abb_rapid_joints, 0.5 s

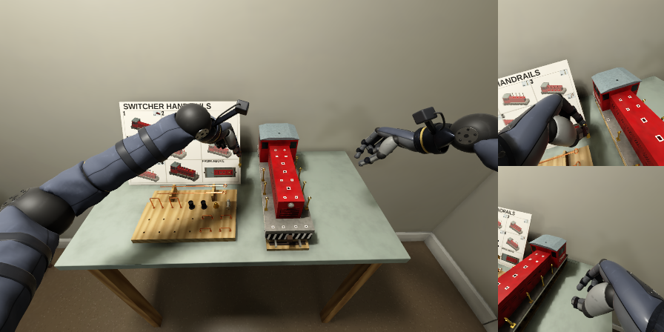R joints 72 75 -67 100 -87 47 -149, 580 -321 1013, 8 50 -86, 100 0 9, 4, tips 15 32 125, 16 60 125, 6 43 74, -10 40 66, -21 39 59. L joints 73 26 -65 93 47 -72 74, 642 21 993, 7 -40 -91, -100 -9 -4, 0, tips 15 -41 124, 16 -55 126, 6 -44 66, -10 -41 59, -21 -41 54. Torso joints 654. Base. Camera 135 -2 1374, 76 -2 -65, -2 -100 0
T_ROB_R: MoveAbsJ [72.2,74.7,-66.7,100.1,-86.6,46.8,-149.0], vmax, fine, tool0;
T_ROB_R: g_MoveTo 4.4;
T_ROB_R: Set_thumb [15.4,32.5,124.9];
T_ROB_R: Set_index [15.8,60.4,125.4];
T_ROB_R: Set_middle [6.5,43.3,74.2];
T_ROB_R: Set_ring [-9.6,39.8,66.4];
T_ROB_R: Set_little [-21.0,39.4,59.4];
T_ROB_L: MoveAbsJ [73.1,26.3,-65.2,93.1,47.2,-71.7,74.2], vmax, fine, tool0;
T_ROB_L: g_MoveTo 0.0;
T_ROB_L: Set_thumb [15.2,-40.9,124.1];
T_ROB_L: Set_index [16.2,-54.7,125.5];
T_ROB_L: Set_middle [6.4,-44.2,66.1];
T_ROB_L: Set_ring [-10.3,-41.4,59.2];
T_ROB_L: Set_little [-21.3,-40.5,54.0];
Set_torso [653.8];
Set_base [0.0,0.0,0.0];

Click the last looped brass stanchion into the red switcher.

T_ROB_R: MoveAbsJ [72.2,74.7,-66.7,100.1,-86.5,46.7,-149.0], vmax, fine, tool0;
T_ROB_R: Set_thumb [15.5,32.2,124.1];
T_ROB_R: Set_index [15.3,60.0,125.3];
T_ROB_R: Set_middle [6.4,43.5,73.7];
T_ROB_R: Set_ring [-9.6,39.7,66.5];
T_ROB_R: Set_little [-20.8,39.4,59.5];
T_ROB_L: MoveAbsJ [74.5,15.9,-66.5,81.1,44.2,-69.5,73.5], vmax, fine, tool0;
T_ROB_L: Set_thumb [16.0,-46.4,122.3];
T_ROB_L: Set_index [17.3,-49.2,123.5];
T_ROB_L: Set_middle [6.4,-44.3,66.2];
T_ROB_L: Set_ring [-10.5,-41.7,58.9];
T_ROB_L: Set_little [-20.9,-40.5,53.9];
